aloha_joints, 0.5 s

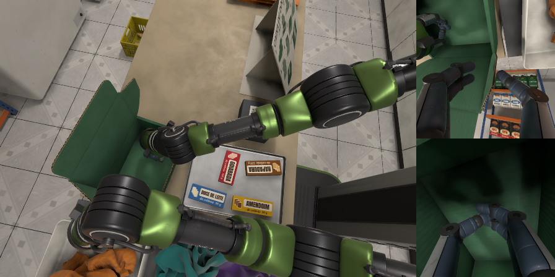R joints -25 56 17 -44 -39 -112, 776 41 13, 17 4 -98, -95 26 -16, 0, tips 0 4 138, 12 -6 141, -12 -4 142. L joints 0 45 71 -22 -81 -103, 807 218 198, 38 -29 -88, 36 92 -14, 34, tips 0 26 145, 12 -24 147, -12 -25 147. Torso joints 591. Base. Camera 590 201 727, 3 -34 -94, -97 -24 5
[-0.007, 0.778, 1.232, -0.390, -1.422, -1.796, 0.27, 0.000, 0.026, 0.145, 0.012, -0.024, 0.147, -0.012, -0.025, 0.147, -0.432, 0.978, 0.303, -0.774, -0.680, -1.949, 0.00, 0.000, 0.004, 0.138, 0.012, -0.006, 0.141, -0.012, -0.004, 0.142, 0.591, 0.000, 0.000, 0.000]

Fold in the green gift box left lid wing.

[-0.010, 0.821, 1.149, -0.373, -1.402, -1.736, 0.27, 0.000, 0.026, 0.145, 0.012, -0.024, 0.147, -0.012, -0.024, 0.147, -0.433, 1.003, 0.211, -0.820, -0.637, -1.879, 0.00, 0.000, 0.018, 0.129, 0.012, -0.018, 0.134, -0.012, -0.018, 0.133, 0.590, 0.000, 0.000, 0.000]
